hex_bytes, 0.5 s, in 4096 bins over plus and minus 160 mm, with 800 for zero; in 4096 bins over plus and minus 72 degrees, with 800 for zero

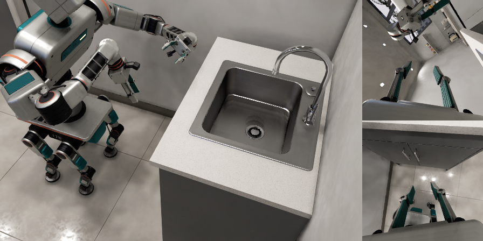R -188 1083 1134, 33 94 3, -2 4 -100, 52. L -23 944 1252, -32 -36 -88, 69 54 -48, 70. Camera 1848, 1 74 67, 100 -2 0

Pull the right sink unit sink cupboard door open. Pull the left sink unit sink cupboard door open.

88B7E8B1981984F7B6AE28BB90E6C16C2543528AE3
